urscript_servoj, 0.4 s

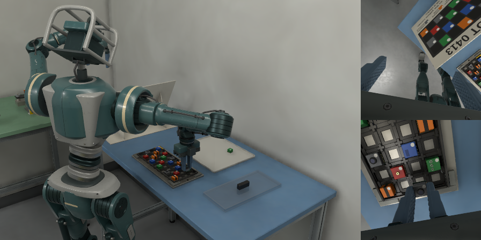R joints 79 91 -109 136 -112 69 -9, 258 -337 56, 0 1 -100, 85 -52 0, 20. L joints 121 42 -94 82 -69 109 -138, 479 251 408, 0 0 -100, 0 -100 0, 110. Torso joints 490. Base. Camera -1090 -883 910, 84 36 -40, 39 -92 0
servoj([1.3788, 1.5815, -1.9029, 2.3780, -1.9610, 1.2097, -0.1578]) # right
rq_move(208) # right
servoj([2.1144, 0.7417, -1.6488, 1.4247, -1.2059, 1.9111, -2.4103]) # left
rq_move(0) # left
set_torso([0.490])
set_base([0.000, 0.000, 0.0000])

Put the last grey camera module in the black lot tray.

servoj([1.3440, 1.5689, -1.9255, 2.3633, -1.9993, 1.1622, -0.1618]) # right
rq_move(218) # right
servoj([2.1148, 0.7427, -1.6488, 1.4261, -1.2061, 1.9109, -2.4100]) # left
set_base([0.000, 0.000, 0.0002])
